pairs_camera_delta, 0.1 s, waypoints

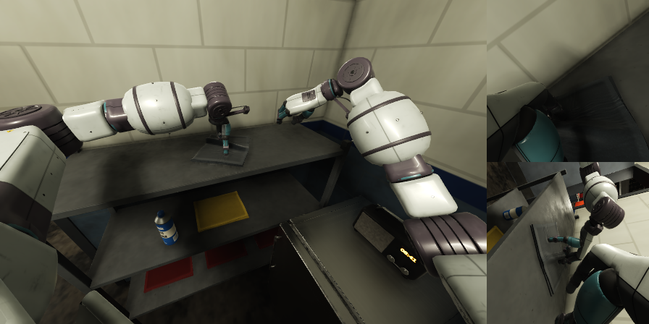R 178 -166 655, -13 24 96, -99 -1 -13, 23, tips 21 28 153, 22 88 155, 9 54 93. L -89 -81 746, 0 83 55, 21 54 -82, 74, tips 22 8 152, 22 -117 155, 8 -54 93. Head 25 33. Camera 1562, 0 -84 -54

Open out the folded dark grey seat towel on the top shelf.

R: position x=+0 y=-1 z=+1 rotation rx=-0.2 ry=+0.0 rz=+0.2 grip=-1 thumb thumb_x=+0 thumb_y=+0 thumb_z=+0 index index_x=+0 index_y=-1 index_z=+1 middle middle_x=+0 middle_y=+0 middle_z=+0 | L: position x=-4 y=+2 z=+0 rotation rx=+0.0 ry=-8.2 rz=-4.8 grip=-1 thumb thumb_x=+0 thumb_y=+0 thumb_z=+0 index index_x=+0 index_y=-1 index_z=+0 middle middle_x=+0 middle_y=+0 middle_z=+0 | head pan=-0.3 tilt=+0.0
